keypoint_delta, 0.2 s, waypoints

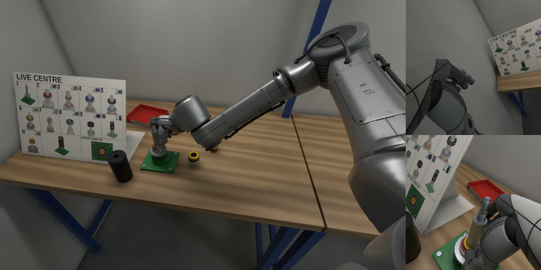R -155 470 478, -37 92 -13, -34 0 94, 16, tips 16 28 122, 18 72 124, 7 48 71, -11 45 62. L -629 56 117, 0 100 0, 34 0 -94, 104, tips 9 10 133, 25 -112 135, 7 -113 135, -11 -113 131. Base. Head -20 41. Camera 557, 0 66 75, 100 0 0

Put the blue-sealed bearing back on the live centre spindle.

R502495501505499489496499510t499492500i499509500m500499506r500499506 L500500500500500501500500501 B500500500 E504499
